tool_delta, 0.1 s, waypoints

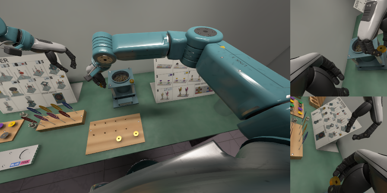R -215 340 334, 0 100 0, -82 0 58, 19, tips 15 28 124, 21 63 125, 4 62 126. L -358 280 384, 0 100 0, -57 0 -82, 19, tips 15 -30 125, 21 -64 126, 4 -64 125. Base. Head -19 53. Camera 532, 0 80 60, 100 0 0

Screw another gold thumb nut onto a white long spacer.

R455535498500500499485t500506499i500497500m500497498 L500500500501499501501t500500500i500500500m500500500 B500500500 E501500
